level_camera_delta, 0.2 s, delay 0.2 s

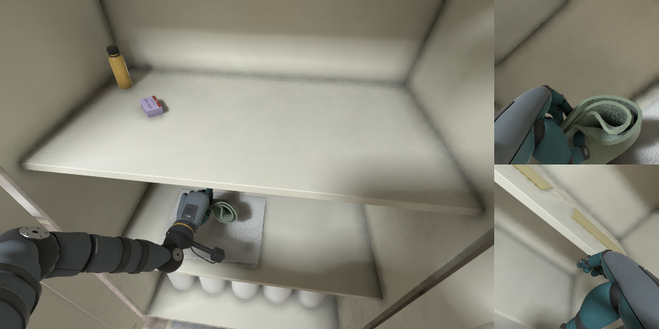R 66 -52 149, 12 94 31, 19 -33 93, 96, tips 15 -12 123, 21 106 124, 4 106 125, -13 107 122, -28 104 102. L -109 606 444, 15 75 65, -16 66 -73, 6, tips 18 -32 106, 18 -58 110, 6 -48 69, -10 -43 56, -22 -42 51. Camera 1262, 0 71 71, 100 0 0

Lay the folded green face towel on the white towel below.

R500500499500500500500 L491549460496500501494t500492496i503514491m500500497r500500499l500500500
